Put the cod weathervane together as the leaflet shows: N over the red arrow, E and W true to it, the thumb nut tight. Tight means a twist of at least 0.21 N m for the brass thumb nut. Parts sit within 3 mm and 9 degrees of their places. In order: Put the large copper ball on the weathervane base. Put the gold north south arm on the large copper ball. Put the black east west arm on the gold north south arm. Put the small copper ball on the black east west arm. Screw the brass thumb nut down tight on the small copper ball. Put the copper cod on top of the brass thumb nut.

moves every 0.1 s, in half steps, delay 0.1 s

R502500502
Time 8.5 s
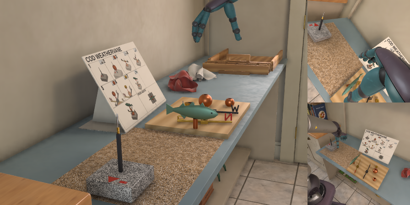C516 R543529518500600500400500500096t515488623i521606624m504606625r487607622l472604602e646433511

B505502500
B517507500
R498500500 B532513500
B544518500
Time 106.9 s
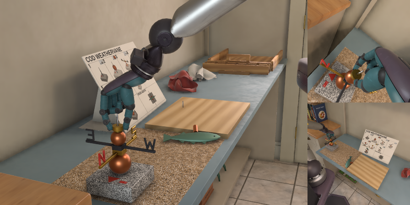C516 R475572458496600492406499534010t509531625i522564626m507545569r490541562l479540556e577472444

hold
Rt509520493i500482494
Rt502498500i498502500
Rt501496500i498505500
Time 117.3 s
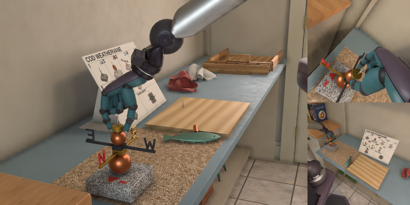C516 R476572458496600492406499534018t517525624i515570625m507545569r490541562l479540556e577472444

Rt483507500i516493500
Rt488509500i511492500
Rt498511500i502490499
Rt509516498i494485496
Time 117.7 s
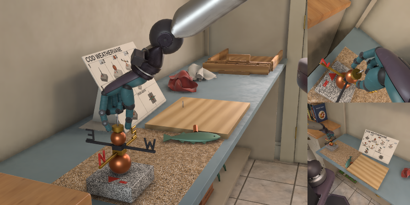C516 R476572458496600492406499534008t499531625i531564625m507545569r490541562l479540556e577472444

Rt514517497i491483494
Rt515511498i493487495
Rt515511498i493487495
Rt515511497i493486495
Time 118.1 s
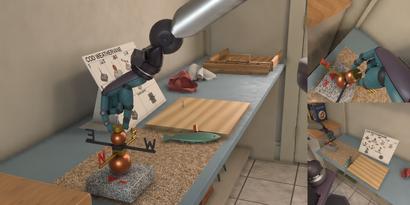C516 R476572458496600492406499534004t503535625i529561625m507545569r490541562l479540556e577472444

Rt515513496i493486494
Rt514515495i493485494
Rt513517494i493484494
Rt512518493
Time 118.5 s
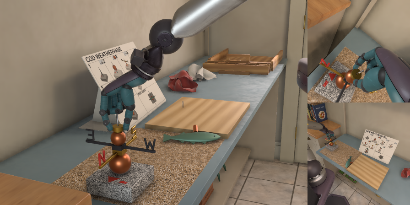C516 R475572458496600492406499534010t509530625i524564626m507545569r490541562l479540556e577472444

Rt511519493i496482494
hold
Rt501499499i497502499
Rt500496499i498505500
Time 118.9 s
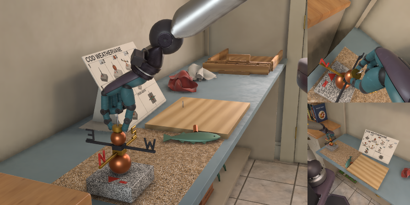C516 R475572458496600493406499534011t518529625i516565626m507545569r490541562l479540556e577472444

Ri499505500
Rt495497500i504503500
Rt488500500i511499500
Rt483505500i515495500
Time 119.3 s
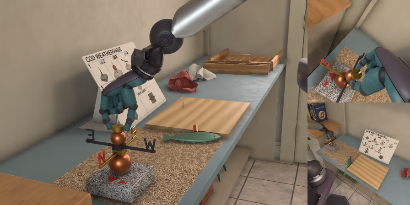C516 R476572458496600492406499534018t515525624i517571625m507545569r490541562l479540556e577472444

Rt485508500i514492500
Rt494510500i506491499
Rt505514499i497487497
Rt512517498i491483495
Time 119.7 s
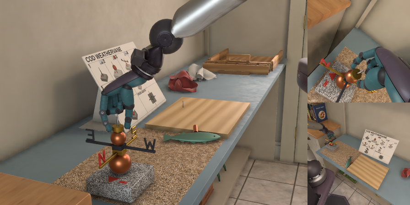C516 R476572458496600492406499534005t499534624i532562625m507545569r490541562l479540556e577472444

Rt515511499i492486496
hold
Rt515511498
R502500502t515512496i493486494
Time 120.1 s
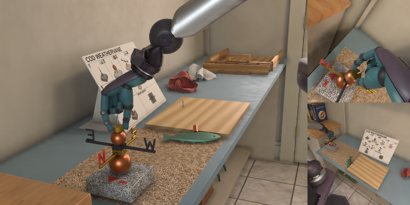C516 R475572458496600492406499534004t504535625i528561626m507545569r490541562l479540556e577472444

Rt514514495i492486493
Rt515515494i492485493
Rt514517494i493484494
Rt513518493i495483494
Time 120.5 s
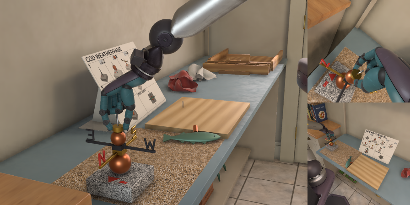C516 R475572458496600492406499534010t509531625i522565625m507545569r490541562l479540556e577472444

hold
Rt504500499i497500500
Rt502498499i499503500
Rt501496500i499505500
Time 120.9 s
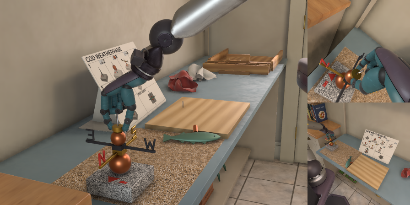C516 R475572458496600492406499534013t516528625i515567626m507545569r490541562l479540556e577472444

Rt498497500i501503500
Rt491499500i508501500
Rt485503500i514496500
Rt484507500i516493500
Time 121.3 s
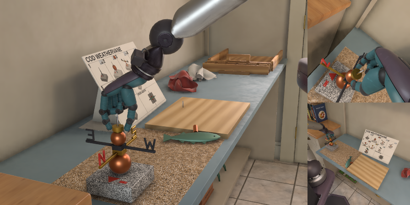C516 R476572458496600492406499534018t512525624i519570626m507545569r490541562l479540556e577472444

Rt490509500i510491499
Rt500512499i500489498
Rt510516498i493484496
Rt514517497i491483495
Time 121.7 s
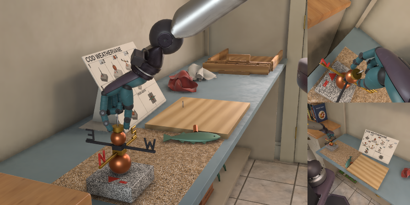C516 R475572458496600492406499534003t500535624i530560625m507545569r490541562l479540556e577472444

Rt515510499i493487496
Rt515510498i493488495
Rt515511497i493487494
Rt515513496i493486494
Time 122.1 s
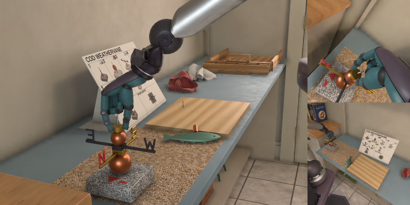C516 R475572458496600492406499534005t504534625i528561626m507545569r490541562l479540556e577472444

Rt514515495i493485494
Rt514516494i493485494
Rt513518493i494484493
Ri496483494
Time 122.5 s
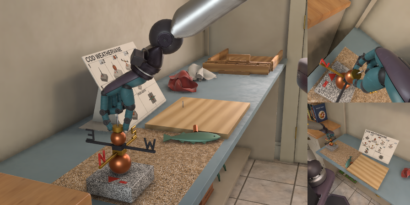C516 R475572458496600492406499534010t511530625i520565626m507545569r490541562l479540556e577472444

hold
Rt502498499i498502500
Rt501495499i499505500
Rt499495500
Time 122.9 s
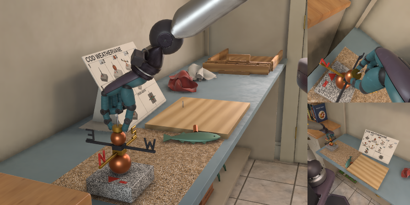C516 R475572458496600492406499534013t517529624i515567625m507545569r490541562l479540556e577472444

Rt493497500i505503500
Rt487501500i512498500
Rt483506500i516494500
Rt487509500i513492500
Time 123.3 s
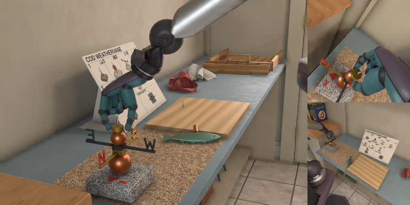C516 R476572458496600492406499534017t508526624i523570626m507545569r490541562l479540556e577472444

Rt496511500i504490499
Rt507515499i495486497
Rt513517497i491483494
Rt515511499i492487496
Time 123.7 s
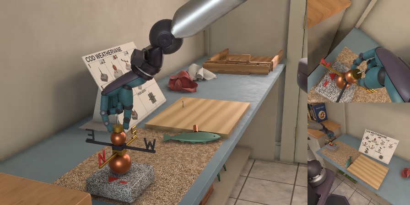C516 R476572458496600492406499534002t501536625i530560625m507545569r490541562l479540556e577472444

Rt515511498i493487495
Rt515511497i493487495
Rt514513496i493486494
Rt514515495
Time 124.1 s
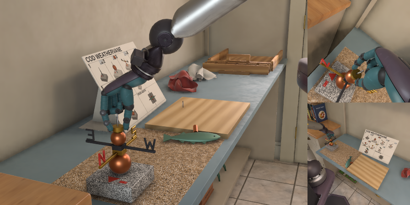C516 R475572458496600492406499534007t506532625i526562626m507545569r490541562l479540556e577472444

Rt513517494i494484494
Rt512518493i495484493
Rt510519493i495483494
Rt509520493
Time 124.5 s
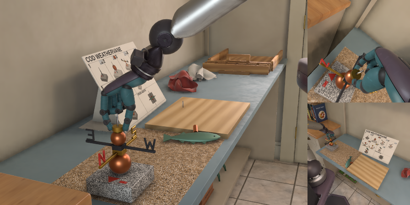C516 R475572458496600492406499534011t514530625i519565625m507545569r490541562l479540556e577472444

Rt502500499i498501500
Rt500496499i499504500
Rt499495499i499505500
Rt496496500i503503500
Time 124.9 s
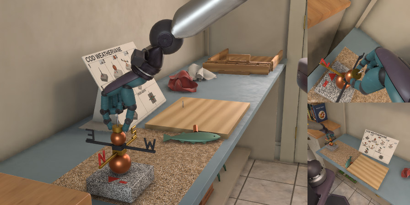C516 R476572458496600492406499534015t517528624i515569625m507545569r490541562l479540556e577472444

Rt489499500i509500500
Rt484505500i515496500
Rt484508500i515493500
Rt492510500i508491499
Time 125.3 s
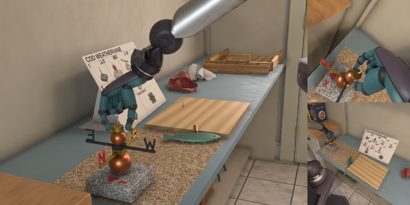C516 R476572458496600492406499534015t505527624i526568626m507545569r490541562l479540556e577472444

Rt503513500i499488498
Rt512517498i492483495
Rt513516497i491483495
Rt515511498i493487495
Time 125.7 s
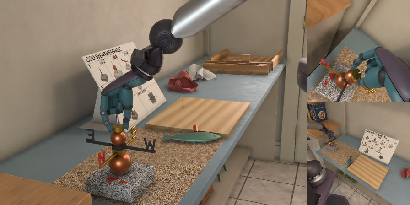C516 R476572458496600492406499534002t501536625i530560625m507545569r490541562l479540556e577472444

Ri493487495
Rt515512497i492487494
Rt515513496i492486494
Rt515515494i493485493
